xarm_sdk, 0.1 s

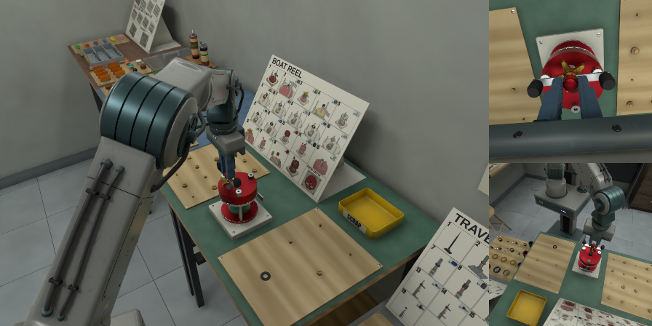R 432 442 162, 0 -1 -100, -17 99 -1, 18. Camera 266 -257 731, 23 76 -61, 94 -33 -5
arm.set_servo_cartesian([432.4, 441.7, 161.7, -179.4, -0.4, -170.1])
arm.set_gripper_position(136)

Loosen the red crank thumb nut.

arm.set_servo_cartesian([431.1, 441.7, 161.5, -179.8, -0.4, -164.0])
arm.set_gripper_position(0)
